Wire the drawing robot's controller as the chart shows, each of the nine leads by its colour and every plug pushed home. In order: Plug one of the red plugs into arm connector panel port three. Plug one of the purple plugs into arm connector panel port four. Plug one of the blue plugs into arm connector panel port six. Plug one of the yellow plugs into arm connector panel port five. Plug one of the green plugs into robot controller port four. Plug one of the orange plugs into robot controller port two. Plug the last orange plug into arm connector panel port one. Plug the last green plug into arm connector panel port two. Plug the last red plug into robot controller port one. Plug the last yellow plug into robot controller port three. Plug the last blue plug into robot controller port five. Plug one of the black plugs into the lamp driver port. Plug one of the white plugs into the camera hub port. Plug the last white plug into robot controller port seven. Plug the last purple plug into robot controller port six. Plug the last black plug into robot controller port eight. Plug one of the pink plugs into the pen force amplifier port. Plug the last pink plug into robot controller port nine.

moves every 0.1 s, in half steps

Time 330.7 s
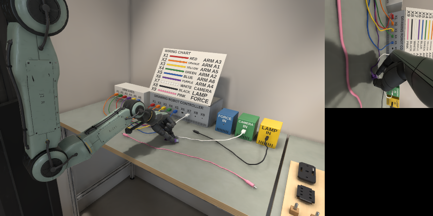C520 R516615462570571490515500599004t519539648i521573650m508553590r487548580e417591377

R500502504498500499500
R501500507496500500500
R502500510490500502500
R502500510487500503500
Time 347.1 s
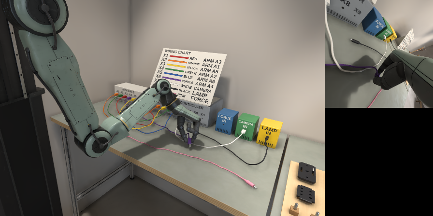C520 R534611450507595470599497514000t522544648i521571650m508554576r487552567e444588403

R495504502474452507500
R496506503471456510500
R496508504465460512500t501518493
R496508507463464513500
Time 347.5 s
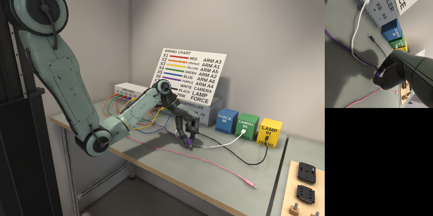C520 R534612450513586451588512545000t521544648i521571650m508554576r487552567e444588404

R496510509460466514500
R496510509457468515500
R495512506459470515500
R496512507463476520500
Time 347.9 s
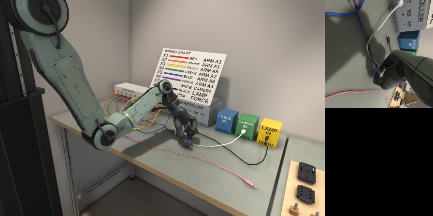C520 R533614451518568429573539556000t521544648i521571650m508554576r487552567e448585410

R498512504467482522500
R501512503477490520500
R501510503486496515500
R501504503492498507500
